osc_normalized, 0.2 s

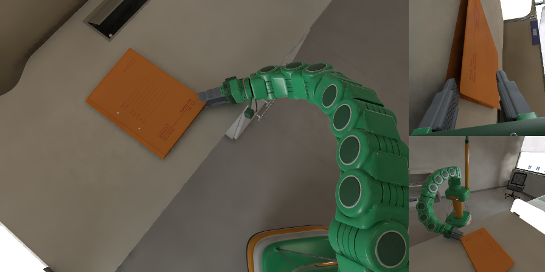R 706 373 42, -4 96 -28, -4 28 96, 50. Camera 324 427 1032, 26 -4 -97, -12 -99 1

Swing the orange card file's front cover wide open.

[-0.001, 0.029, 0.000, 0.000, 0.000, 0.000, -0.06]
